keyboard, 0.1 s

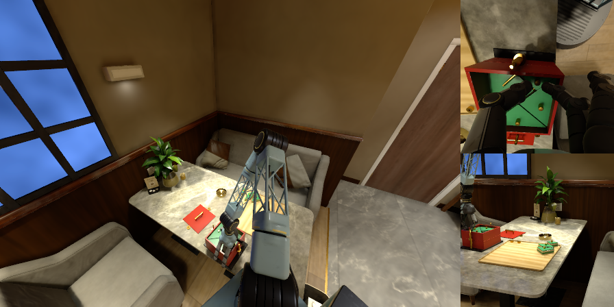R -4 1026 492, 0 100 0, -59 0 -81, 17, tips 0 -22 175, 30 103 172, 0 19 178, -30 102 173. Base. Camera 1173, 0 55 84, 100 0 0

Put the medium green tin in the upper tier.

> d4 r18 w9 e4 z6 thumb 0 -1 0 index 0 4 -4 middle 0 1 0 ring 0 3 -3
